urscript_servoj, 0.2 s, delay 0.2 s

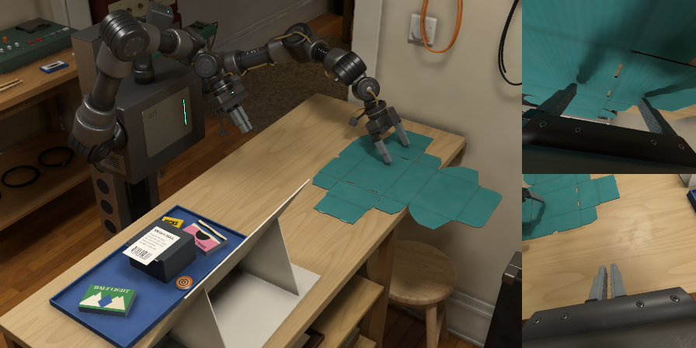R joints 157 -2 -105 116 -62 20 -150, 434 9 975, 61 -1 -80, -1 -100 0, 8. L joints 119 21 -125 59 -53 13 134, 788 292 876, 58 -1 -81, 2 100 0, 110. Torso joints 456. Base. Camera 1380 -1246 1879, -48 67 -56, 82 57 -1
servoj([2.7398, -0.0436, -1.8341, 2.0267, -1.0905, 0.3441, -2.6199]) # right
rq_move(236) # right
servoj([2.0774, 0.3632, -2.1904, 1.0352, -0.9259, 0.2290, 2.3352]) # left
rq_move(0) # left
set_torso([0.456])
set_base([0.000, 0.000, 0.0000])

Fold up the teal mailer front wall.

servoj([2.7199, -0.0680, -1.7793, 2.1185, -1.0954, 0.3343, -2.4904]) # right
rq_move(255) # right
servoj([2.0638, 0.3692, -2.1851, 1.0490, -0.9183, 0.2083, 2.3409]) # left
set_base([0.000, 0.000, 0.0001])
